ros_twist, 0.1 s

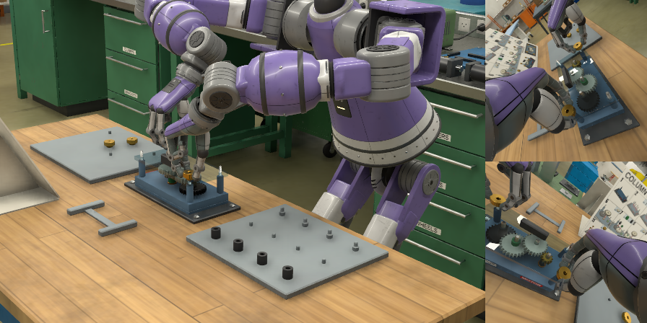R 476 -87 94, 0 0 -100, 100 -7 0, 18, tips 13 29 124, 23 62 125, 6 61 125, -10 42 56. L 551 90 95, 1 0 -100, -11 99 0, 17, tips 16 -30 124, 24 -63 125, 5 -62 125, -10 -43 55. Base. Camera 1408 1311 662, -59 -73 -34, -78 63 1

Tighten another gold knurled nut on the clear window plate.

right_twist: {linear: {x: 0.000, y: 0.000, z: 0.000}, angular: {x: -0.05, y: -0.08, z: -2.20}}
right_gripper: {position: 0.003}
right_thumb: {thumb_x: 0.000, thumb_y: 0.000, thumb_z: 0.000}
right_index: {index_x: 0.000, index_y: 0.000, index_z: 0.000}
right_middle: {middle_x: 0.000, middle_y: 0.000, middle_z: 0.000}
right_ring: {ring_x: 0.000, ring_y: 0.000, ring_z: 0.000}
left_twist: {linear: {x: -0.006, y: -0.006, z: 0.008}, angular: {x: -0.02, y: 0.02, z: -2.14}}
left_gripper: {position: 0.003}
left_thumb: {thumb_x: 0.000, thumb_y: 0.000, thumb_z: 0.000}
left_index: {index_x: 0.000, index_y: 0.000, index_z: 0.000}
left_middle: {middle_x: 0.000, middle_y: 0.000, middle_z: 0.000}
left_ring: {ring_x: 0.000, ring_y: 0.000, ring_z: 0.000}
cmd_vel: {linear: {x: 0.000, y: 0.000}, angular: {z: 0.00}}
